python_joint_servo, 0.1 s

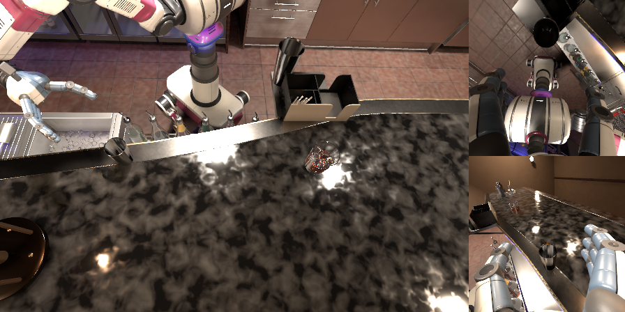R joints 164 34 -100 95 82 -113 -45, 251 -662 205, 94 24 -25, 25 -97 0, 120, tips 0 -69 145, 23 68 147, 0 68 147, -23 68 147. L joints 149 2 84 57 142 115 -25, 389 -21 366, 0 0 -100, 0 -100 0, 126, tips 0 76 145, 23 -74 147, 0 -74 147, -23 -74 147. Torso joints 246. Camera 760 -663 744, -23 34 -91, 74 67 7
right.servo_j([2.861, 0.597, -1.742, 1.662, 1.433, -1.964, -0.794])
right.gripper.move(0.120)
right.move_thumb(0.000, -0.069, 0.145)
right.move_index(0.023, 0.068, 0.147)
right.move_middle(0.000, 0.068, 0.147)
right.move_ring(-0.023, 0.068, 0.147)
left.servo_j([2.592, 0.031, 1.472, 0.998, 2.480, 2.010, -0.439])
left.gripper.move(0.126)
left.move_thumb(0.000, 0.076, 0.145)
left.move_index(0.023, -0.074, 0.147)
left.move_middle(0.000, -0.074, 0.147)
left.move_ring(-0.023, -0.074, 0.147)
torso.move(0.246)

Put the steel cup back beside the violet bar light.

finish()
